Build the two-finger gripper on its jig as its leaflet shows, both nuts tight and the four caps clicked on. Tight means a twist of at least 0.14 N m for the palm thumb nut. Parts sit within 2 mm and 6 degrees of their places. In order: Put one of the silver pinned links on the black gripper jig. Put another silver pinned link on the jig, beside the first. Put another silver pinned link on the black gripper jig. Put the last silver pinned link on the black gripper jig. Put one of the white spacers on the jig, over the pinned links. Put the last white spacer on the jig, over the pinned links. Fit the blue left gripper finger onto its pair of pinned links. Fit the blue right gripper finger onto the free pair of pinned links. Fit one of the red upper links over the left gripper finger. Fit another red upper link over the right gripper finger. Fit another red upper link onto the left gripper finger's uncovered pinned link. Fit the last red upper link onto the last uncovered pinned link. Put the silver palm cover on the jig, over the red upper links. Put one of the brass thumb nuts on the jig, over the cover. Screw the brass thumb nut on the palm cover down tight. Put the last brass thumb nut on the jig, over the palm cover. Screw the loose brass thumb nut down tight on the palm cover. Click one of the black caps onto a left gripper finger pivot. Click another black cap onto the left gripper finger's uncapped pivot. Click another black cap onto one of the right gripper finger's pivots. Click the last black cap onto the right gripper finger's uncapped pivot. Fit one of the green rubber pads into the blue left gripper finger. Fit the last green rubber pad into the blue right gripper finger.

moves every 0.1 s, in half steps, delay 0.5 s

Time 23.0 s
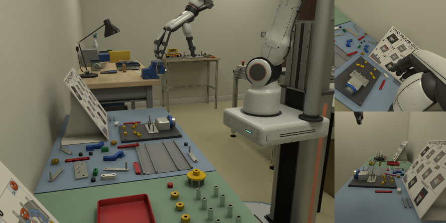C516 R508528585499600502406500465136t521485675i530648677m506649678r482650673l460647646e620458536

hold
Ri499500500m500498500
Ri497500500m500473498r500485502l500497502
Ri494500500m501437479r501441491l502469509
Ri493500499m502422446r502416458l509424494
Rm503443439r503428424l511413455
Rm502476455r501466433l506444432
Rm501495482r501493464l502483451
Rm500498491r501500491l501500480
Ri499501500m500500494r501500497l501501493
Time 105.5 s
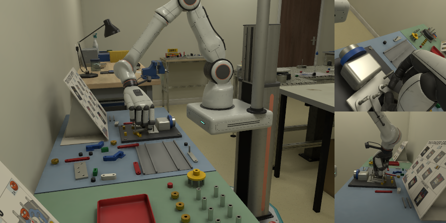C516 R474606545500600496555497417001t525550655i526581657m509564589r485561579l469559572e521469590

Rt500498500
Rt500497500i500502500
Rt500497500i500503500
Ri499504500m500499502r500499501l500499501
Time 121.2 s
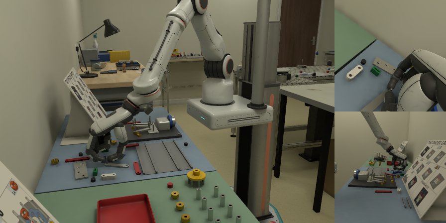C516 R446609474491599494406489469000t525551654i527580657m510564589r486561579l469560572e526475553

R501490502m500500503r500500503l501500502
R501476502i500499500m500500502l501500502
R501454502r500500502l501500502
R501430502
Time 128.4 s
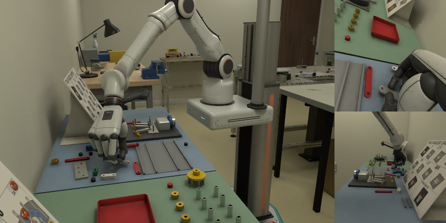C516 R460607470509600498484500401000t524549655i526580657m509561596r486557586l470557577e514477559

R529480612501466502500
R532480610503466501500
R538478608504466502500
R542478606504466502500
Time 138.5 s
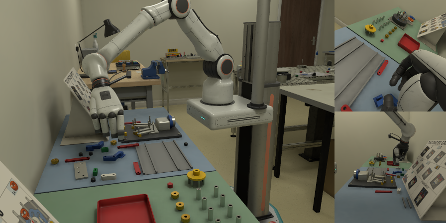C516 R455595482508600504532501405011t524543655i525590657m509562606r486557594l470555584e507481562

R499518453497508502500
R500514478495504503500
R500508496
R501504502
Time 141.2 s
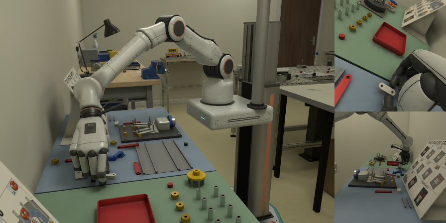C516 R452611447506600501516500401007t524546655i525588657m509562605r486557594l470555584e503499545

Rt501509495i501492494m500500495r500500496l501500496
Rt502513493i502489493
Ri502490495m500500495r500500496l501501496
R500494504t501512495i502488495m500500495r500500496l501501496
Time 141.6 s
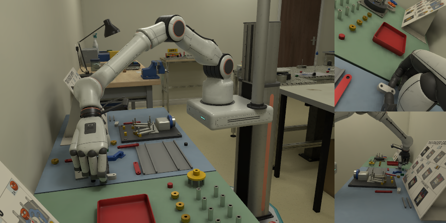C516 R452611447506600501516500401002t524549655i526583658m509561605r486557594l470555584e503499545

R500488504t501512496r500500496
R499476506m500500496r500501496l500501497
R499466510m500500496r500501496l500501497
R489464528499500503500
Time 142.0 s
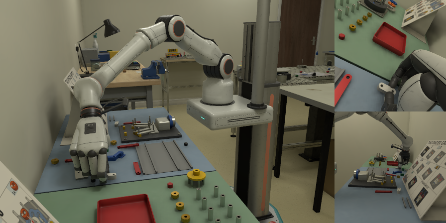C516 R452611447506600501516500401000t525550653i526582655m509562600r486557590l470556580e503499545

R474470557499500506500m500500496r499501496l500501497
R466476569499500506500
R470484564500500504500m500501497r499502498l500501498
R478492552500498504500
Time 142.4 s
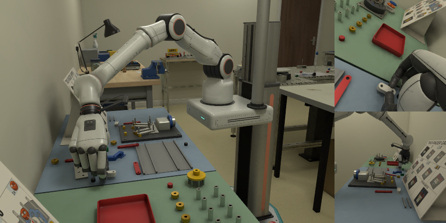C516 R452608448506600501516500401000t525550654i526581656m509562595r486557585l470557577e504498545

R485494540m500502498r500502499l500501499
R490492533501500502500
R493494526501500502500r500502498
R495492522501500502500
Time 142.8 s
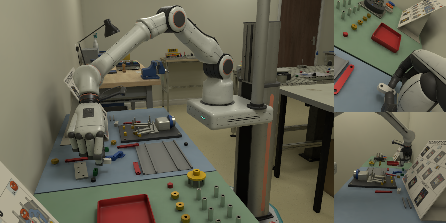C516 R446602460502600499516499401000t525550654i526581656m509562591r486558581l469558573e504491552

R496494524501500502500
R495496522501500502500
R495496518501500502500
R498496511
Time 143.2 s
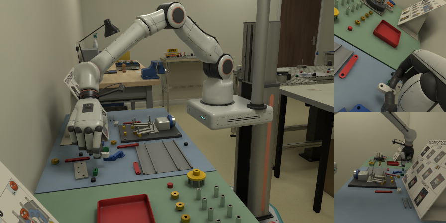C516 R442601468500600499516499401001t525550654i526581656m509564589r486560580l469560572e504487557

hold
hold
R501498502
hold
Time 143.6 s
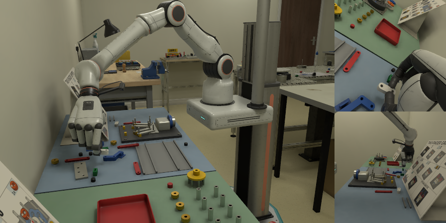C516 R441600472498600500516500401001t525550654i526581656m509564589r486561579l469560572e504485559

B500502500
B498509500
B497519500
B495529499
B494538499
B493546499
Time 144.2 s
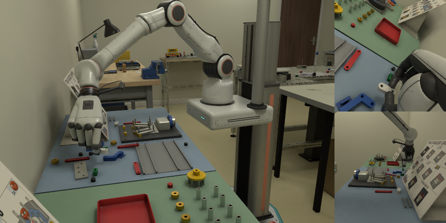C516 R441600473498600500516500401001t525550654i526581656m509564589r486561579l469560572e504485559

B492552499
B490557499
B490561499
B490565499
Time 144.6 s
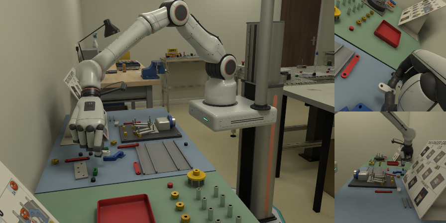C516 R445600465498600500516500401001t525550654i526581656m509564589r486561579l469560572e510485549

B489566498
B489567498
B490563499
B490560499
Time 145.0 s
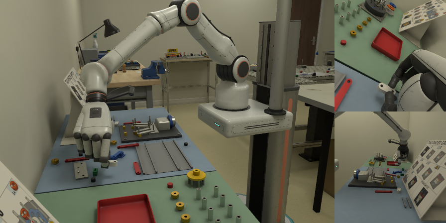C516 R455600447498600500516500401001t525550654i526581656m509564589r486561579l469560572e519485533

R500498504 B491556499
R502498503498500501500 B492550499
B493543499
B494534499
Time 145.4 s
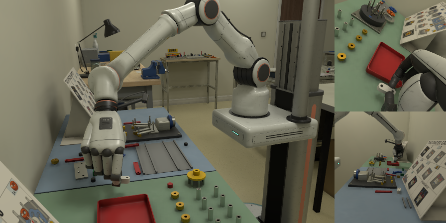C516 R470600418498600500515500401001t525550654i526581656m509564589r486561579l469560572e536485501

B496526500
B498516500
hold
hold
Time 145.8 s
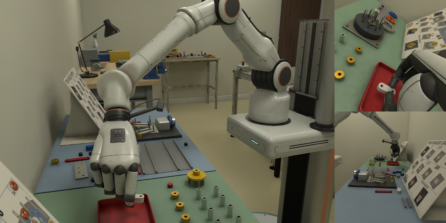C516 R480600399498600500515500401001t525550654i526581656m509564589r486561579l469560572e545485485

hold
hold
hold
R494496520500502500500
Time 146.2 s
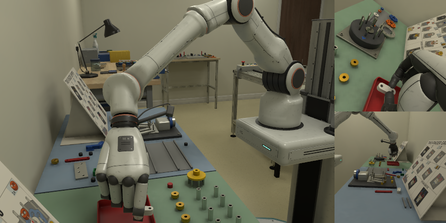C516 R486600389497600500515500401001t525550654i526581656m509564589r486561579l469560572e551485475

R486496542500506500500
R477494572499512498500
R474494597499516498500
R478490614499518498500
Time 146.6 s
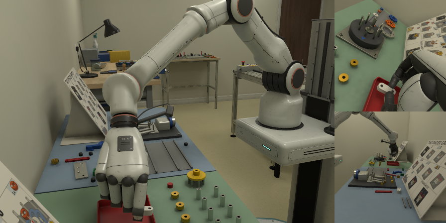C516 R486600389498600500515500401001t525550654i526581656m509564589r486561579l469560572e550485475

R484492620501518497500
R488492619503518498500
R491492617503518498500
R495490619501518497500
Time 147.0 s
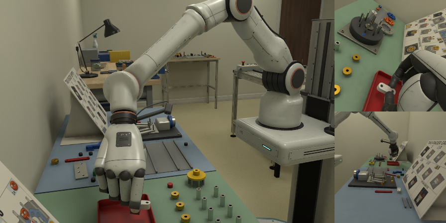C516 R483600398498600500510500400001t525550654i526581656m509564589r486561579l469560572e550482479

R500490623501520497500
R505490623502520496500
R505492620503520498500
R505492620503520498500
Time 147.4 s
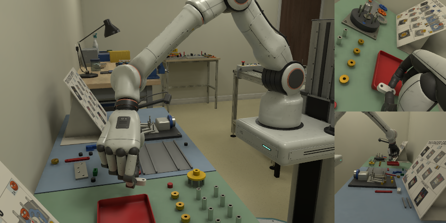C516 R478598426499600499494499400001t525550654i526581656m509564589r486561579l469560572e554473494

R508492621502522496500
R506494617502522496500
R504494614502524496500
R499492614502524496500
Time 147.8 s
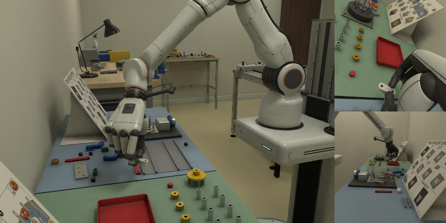C516 R477596449500600498481498402001t525550654i526581656m509564589r486561579l469560572e558468503

R493490619502524496500
R491492620502526496500
R489492621502526496500
R494492620501524497500
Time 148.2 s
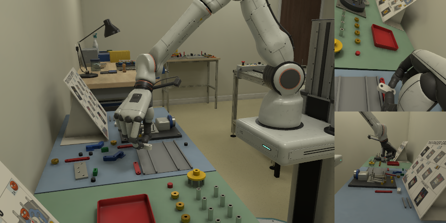C516 R478595476501600498464498407001t525550654i526581656m509564589r486561579l469560572e564464513

R497492618501526497500i502488493
R500490616502526496500
R505490613502524496500
R507494597502520499500
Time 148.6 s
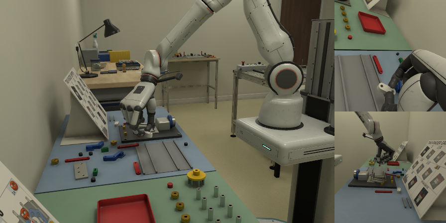C516 R477593502502600497447498415001t525550654i526581656m509564589r486561579l469560572e567463521

R507498578502516499500
R506502551502510499500
R506506532502506499500
R502508515
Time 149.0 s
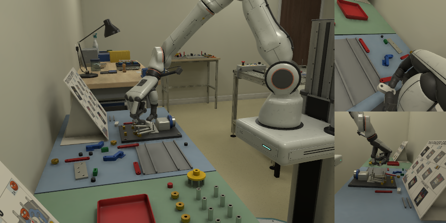C516 R476591531504600495429499429001t525550654i526581656m509564589r486561579l469560572e569464531

R502508506503502501500
R501506502
R502500499502500499500
hold
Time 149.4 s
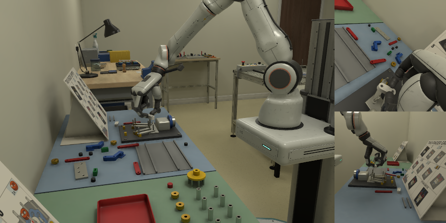C516 R477592546504600493422499437001t525550654i526581656m509564589r486561579l469560572e569465535

hold
hold
hold
hold
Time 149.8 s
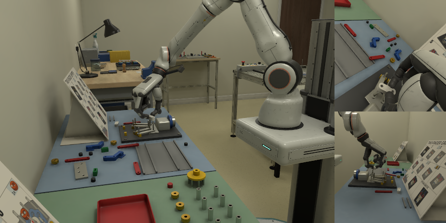C516 R477593548504600494421499438001t525550654i526581656m509564589r486561579l469560572e568465536

R501500497
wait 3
R503502505497506499500
R505506511496510498500
hold
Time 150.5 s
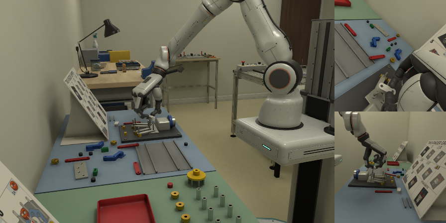C516 R477593547504600495421500438001t525550654i526581656m509564589r486561579l469560572e568465536

hold
hold
R502498499
hold
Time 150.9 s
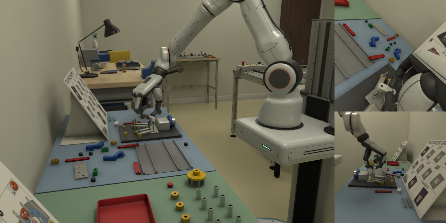C516 R477594548505600493420500441001t525550654i526581656m509564589r486561579l469560572e568465536

R502500499
R500502500
R500504500500502500500
R500504500
R502504499
hold
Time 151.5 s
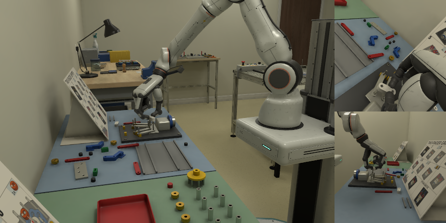C516 R478594549505600493419500442001t525550654i526581656m509564589r486561579l469560572e568466536

R502502499
hold
hold
hold
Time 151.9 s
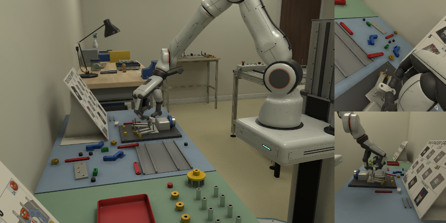C516 R477596549505600493418500442001t525550654i526581656m509564589r486561579l469560572e567466537

R503504501t501508497i502490494
R503508501t501506498i502491495
R503510501501502502500t500505499i501493496
R503506501501506502500t500504499
R502502499500502500500i501494497
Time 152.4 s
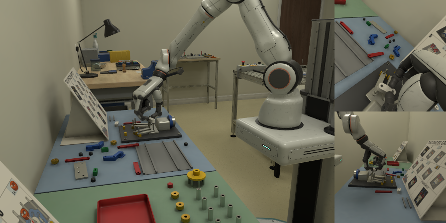C516 R477596549505600493418500442001t525550654i526581656m509564589r486561579l469560572e567466537

R502500499500494500500t500504498i501495497
R501500497500490500500
R499500498t500503499
R502500499500502500500i501495498
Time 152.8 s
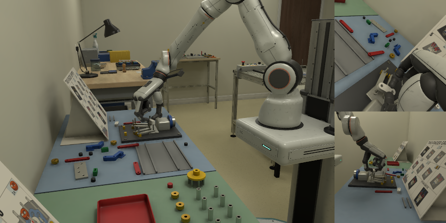C516 R478598549504600493418500443002t525549655i526581656m509564589r486561579l469560572e567466537

R504500500500508500500i501496498
R503500501501504502500
R502502499498496501500
R502502499500496500500
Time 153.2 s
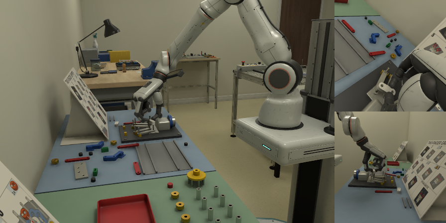C516 R477598549505600493420500440002t525549654i526581656m509564589r486561579l469560572e566467538

R502502499500500500500
hold
hold
R503502498506500501500
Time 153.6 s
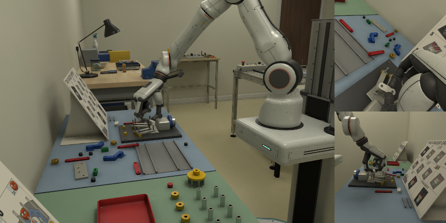C516 R477599549504600493418499442002t525549655i526581656m509564589r486561579l469560572e566467537

R503504498510498501500
hold
R502502499
R502500499501500502500
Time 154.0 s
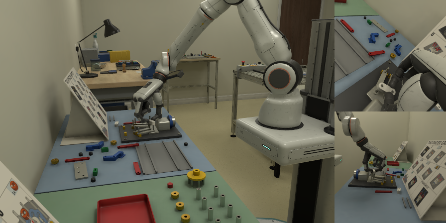C516 R477599549505600493419499442002t525549654i526582656m509564589r486561579l469560572e566467538

hold
hold
Rt500503499i500497499
Rt500501500i500499500
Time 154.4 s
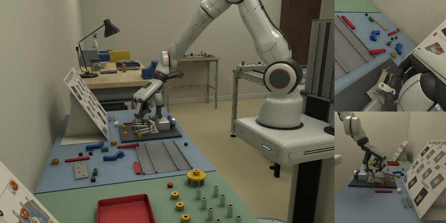C516 R477599549504600497419502441002t525549655i526582656m509564589r486561579l469560572e567466536

Rt500499500i500501500
Rt500498500i500501500
Rt500498500i500502500
Rt500498500
Rt500498500i500501499
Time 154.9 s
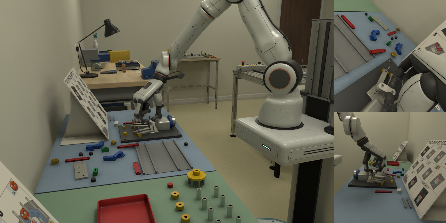C516 R477599549504600497419502441003t525549655i526582656m509564589r486561579l469560572e567466536

Rt500498500
R502496499t500498500
R502484499
R498470501500502500500i500501500m500499503r500499502l500499502
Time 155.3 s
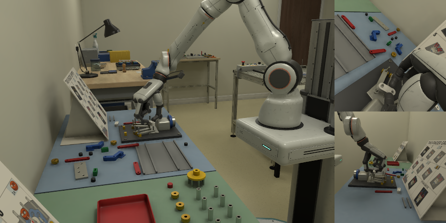C516 R477599549504600497419502441005t524548655i526583656m509564589r486561579l469560572e567466536

R483462511498510501500t500501501i499502501m500499508
R465464523497518502500t500501500m500497511r500497509l501497507
R443480537497528502500m499498510r500498506l502496506
R429500548498538504500t500501500m499500508l501498508
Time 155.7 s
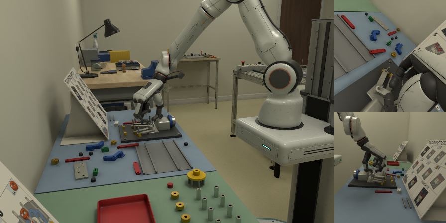C516 R477599549504600498419502441007t524546654i526584656m509564589r486561579l469560572e567466536

R422512552497542507500r500500503l501499505
R425514553498542508500m500501503l500501504
R428512555499542510500m500500502r500500503l501500503
R431512558502542511500m500500502r500500503
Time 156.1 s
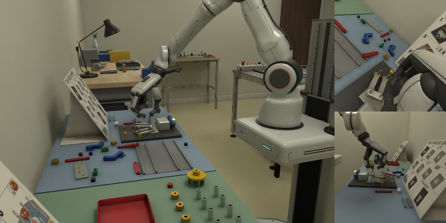C516 R473592552503600496415500447007t524546655i525586656m509562596r486559583l469558575e569465535

R433512559502542511500r500500503
R436514555502540511500r500500503
R449516542503532508500r500499502
R464518530503522505500
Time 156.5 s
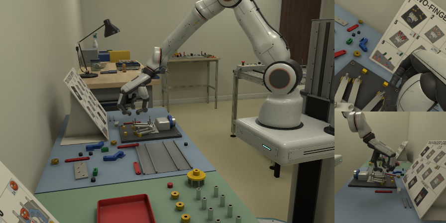C516 R456594563499600492403497475006t524547655i525587657m509562603r486558589l470555583e561470540

R482514516503512505500
R494510506
R500502500504502502500
hold
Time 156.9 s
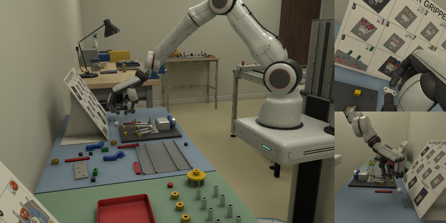C516 R440598578491599493401492509006t524547655i525587657m509561605r486558593l470555585e553478543

hold
R502498499
R502500499t500497500i500502500
R499512498i500503500
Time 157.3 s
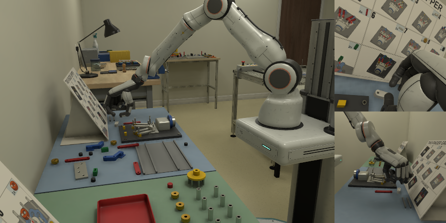C516 R436601581489599494402490516006t524547655i525587657m509561605r486557594l470555585e551480544

R498524497t500497500
R499534498
R500534500
R502526499
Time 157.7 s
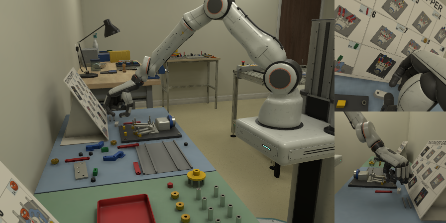C516 R436601581489599495402489516006t524547655i525587657m509561605r486557594l470555585e551480544

R502514499
hold
hold
hold
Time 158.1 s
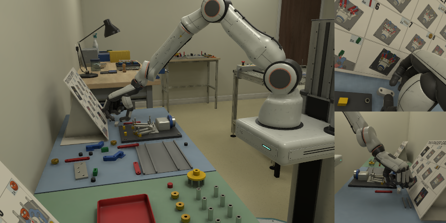C516 R435607581489599495402490516010t524544655i525590657m509562605r486557594l470555585e549482545

hold
Rt500504500i500497500
Rt500507500i500495500
Rt500506500i500495500
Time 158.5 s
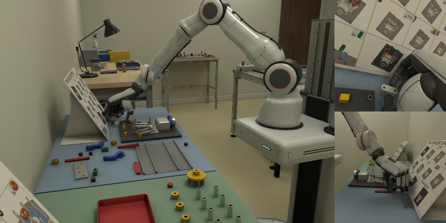C516 R435611581489599495402490516011t524544655i525590657m509562605r486557594l470555585e547484546

Ri500495500
Rt500502500i501494500
Rt500499499i500497499
Rt500504497i501494496m500500497r500501497l500500497
Rt501509494i502490493m500500495r500500496l501500496
Rt501512494i502489494r500500496
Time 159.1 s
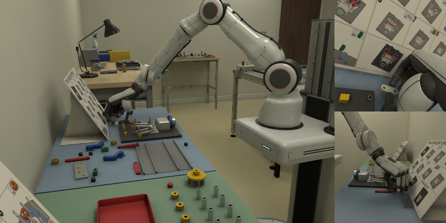C516 R435611581489599495402490516003t524549655i525586657m509561605r486557594l470555585e547484546

R501492497t501512495i502488495m500500495r500500496l501501496
R501486497m500500496r500500496l501501496
R502478499t501512495m500500496r500500496
R502476499m500500496r500501496l500501497
